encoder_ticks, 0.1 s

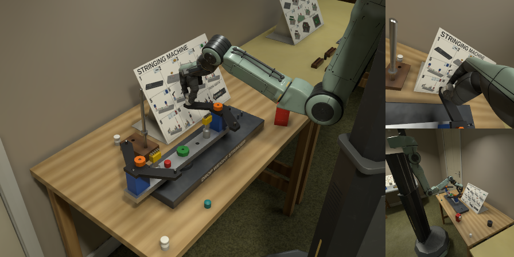R joints -51 4 107 -21 -77 33, 448 371 193, 3 2 -100, 95 30 4, 3, tips 21 41 148, 21 72 149, 9 54 76, -14 51 68. Torso joints 783. Base. Camera -672 580 895, 79 -16 -59, -19 -98 1
1463,2093,3260,1809,1169,2422,3,21,41,148,21,72,149,9,54,76,-14,51,68,783,0,0,2048

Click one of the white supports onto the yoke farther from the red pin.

1464,2094,3254,1809,1171,2423,0,22,64,140,25,48,140,9,54,76,-14,51,68,783,0,0,2048
